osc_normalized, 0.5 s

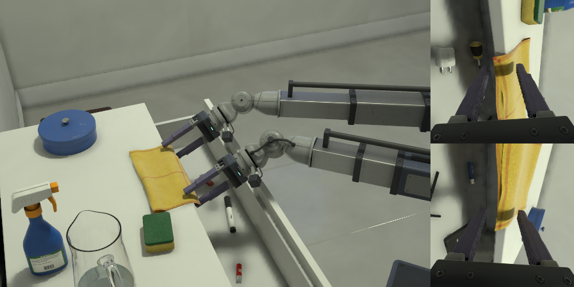R 902 213 160, 63 63 -45, 33 32 89, 50. L 756 361 161, 64 62 -45, 32 32 89, 45. Camera 223 1296 1124, 36 -72 -60, -90 -43 -3

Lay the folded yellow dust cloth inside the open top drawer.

[-0.006, -0.010, 0.131, 0.103, -0.117, 0.001, 1.00, -0.003, -0.006, 0.124, 0.102, -0.106, -0.001, 1.00]
